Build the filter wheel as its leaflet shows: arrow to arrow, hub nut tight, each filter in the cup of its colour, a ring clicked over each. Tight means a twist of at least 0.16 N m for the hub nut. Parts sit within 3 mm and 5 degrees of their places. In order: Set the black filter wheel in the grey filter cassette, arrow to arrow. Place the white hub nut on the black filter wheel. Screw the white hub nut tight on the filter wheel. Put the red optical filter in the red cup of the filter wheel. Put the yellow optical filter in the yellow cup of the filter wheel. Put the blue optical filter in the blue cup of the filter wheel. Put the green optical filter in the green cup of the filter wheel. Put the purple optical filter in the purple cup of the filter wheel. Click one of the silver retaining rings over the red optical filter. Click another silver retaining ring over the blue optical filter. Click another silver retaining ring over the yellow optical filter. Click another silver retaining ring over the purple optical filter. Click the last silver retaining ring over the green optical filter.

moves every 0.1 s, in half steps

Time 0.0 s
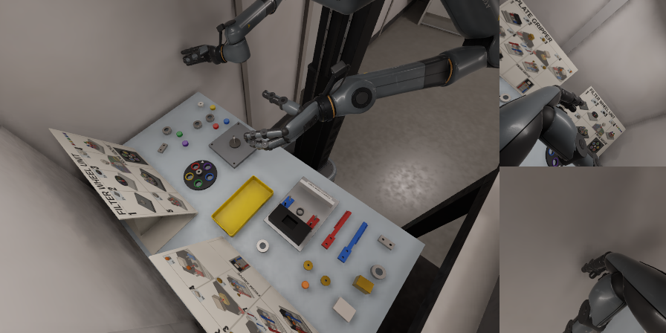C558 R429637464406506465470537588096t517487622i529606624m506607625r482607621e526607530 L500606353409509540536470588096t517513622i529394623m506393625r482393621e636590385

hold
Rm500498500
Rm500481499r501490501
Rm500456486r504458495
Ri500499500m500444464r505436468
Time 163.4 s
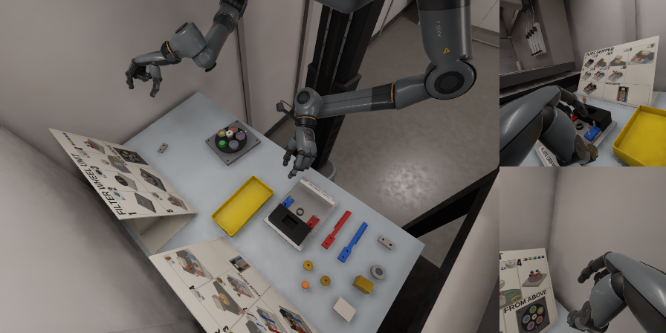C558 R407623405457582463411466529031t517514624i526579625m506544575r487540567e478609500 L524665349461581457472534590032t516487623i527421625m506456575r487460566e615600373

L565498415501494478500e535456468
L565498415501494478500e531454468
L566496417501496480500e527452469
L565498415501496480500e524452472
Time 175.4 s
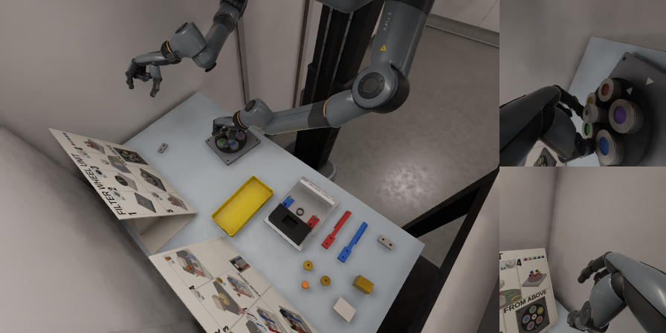C558 R407623405457582463411466529031t517514624i526579625m506544575r487540567e478609500 L463680393460587470572509432018t517477623i526431625m506455564r486457556e566593356

L502512499
L500512500
L501514497
L501516497
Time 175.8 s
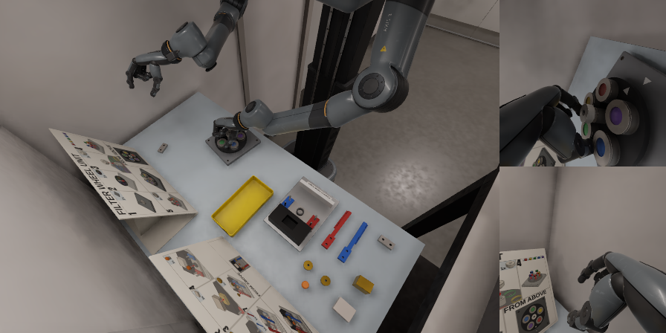C558 R407623405457582462411466529031t517514624i526579625m506544575r487540567e478609500 L463680393460586470572510432018t516477623i526431625m506455564r486457556e566595357

L497500499500500500500
L499500498
hold
hold
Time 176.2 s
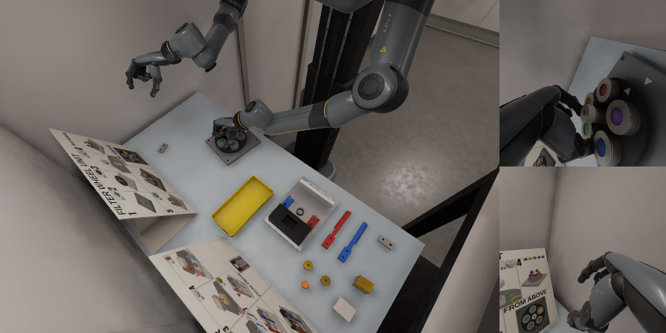C558 R407623405457582463411466529031t517514624i526579625m506544575r487540567e478609500 L463680393460586470572510432018t517478623i526431625m506455564r486457556e566595357

hold
hold
L501504497500498500500t504485497i499515496
L499504498500496500500t501493499i499507499
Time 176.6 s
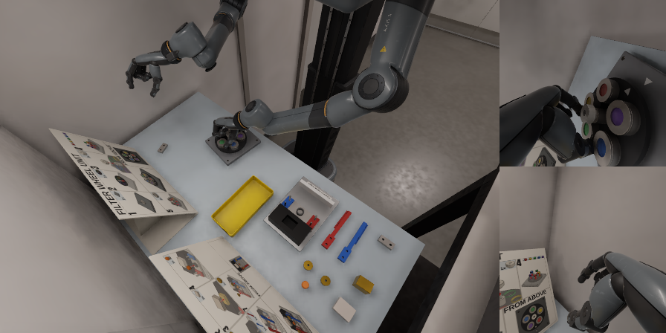C558 R407623405457582463411466529031t517514624i526579625m506544575r487540567e478609500 L463680393460586469573510432018t516478623i526431625m506455564r486457556e567595357

Lt500501500i500499500
Lt500501500
Lt500502500i500498500
L500498500t501502500i500498500
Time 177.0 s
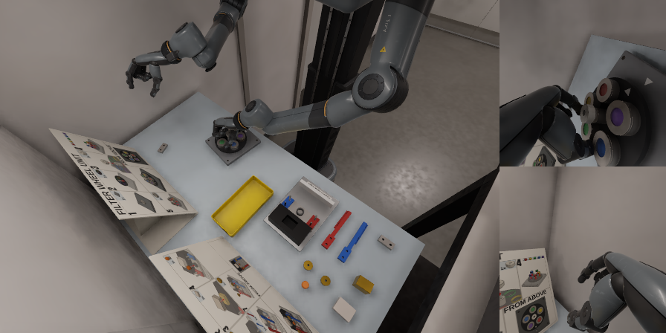C558 R407623405457582463411466529031t517514624i526579625m506544575r487540567e478609500 L463680393460586469574510433021t516479623i526429625m506455564r486457556e567595357

L500480500t501504500i501497500
L503458503t501506500i500495500m500501505r500502504
L517434513503500503500m500500506r500503506
L535422526508500504500t500502500m500500506r500502507
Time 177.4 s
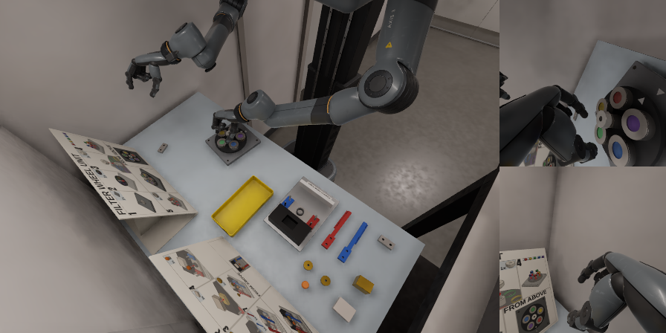C558 R407623405457582463411466529031t517514624i526579625m506544575r487540567e478609500 L465670395459586470574512433029t517485623i526424625m506455568r487460561e567589352

L553426541512500504500t500506500i501494500m500500506r500501506
L566440553515500505500t500510500i501489500m500501505r500500505e555484481
L571450557515500507500t500516500i501484500m500501504e563498492
L571458555515500505500i501487500
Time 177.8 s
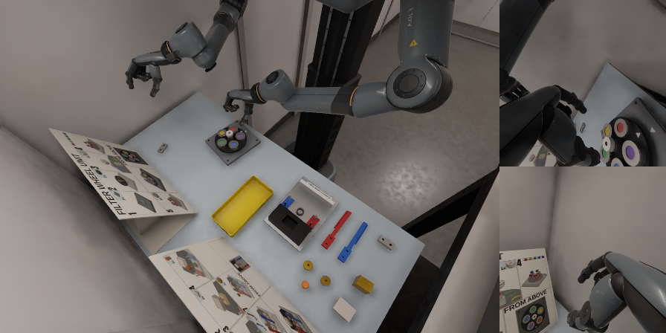C558 R407623405457582463411466529031t517514624i526579625m506544575r487540567e478609500 L479657406456587480573522435046t517496623i527411625m506456574r487460566e578585347

L556470544512500504500
L539478531
L519490517503500501500
hold
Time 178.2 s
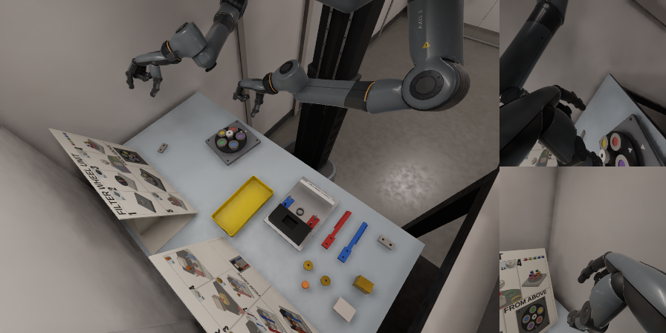C558 R407623405457582463411466529031t517514624i526579625m506544575r487540567e478609500 L486653412454587483573526436054t516501623i528406625m506456574r487460566e586586348

hold
L500500500
hold
hold
hold
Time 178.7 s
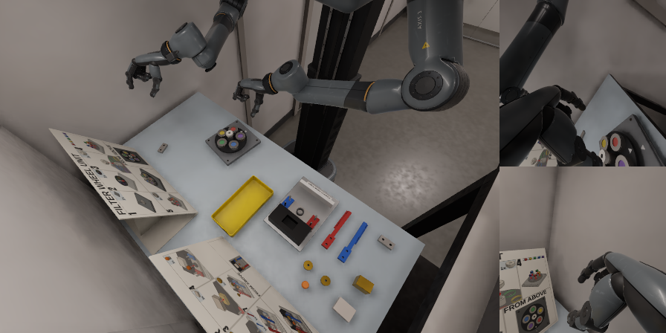C558 R407623405457582463411466529031t517514624i526579625m506544575r487540567e478609500 L486653412454587484572526436054t516502623i528406625m506456574r487460566e587586348

hold
hold
hold
hold
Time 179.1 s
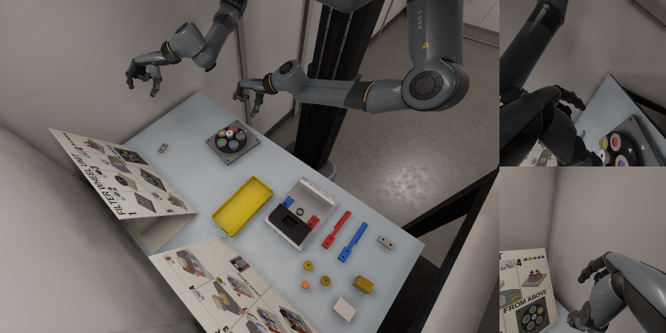C558 R407623405457582463411466529031t517514624i526579625m506544575r487540567e478609500 L486653412454587484572526436054t516502623i528406625m506456574r487460566e587586348

hold
hold
hold
hold
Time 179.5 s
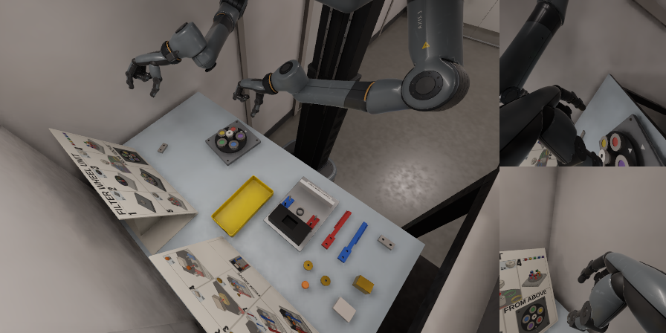C558 R407623405457582463411466529031t517514624i526579625m506544575r487540567e478609500 L486653412454587484572526436054t516502623i528406625m506456574r487460566e587586348

done
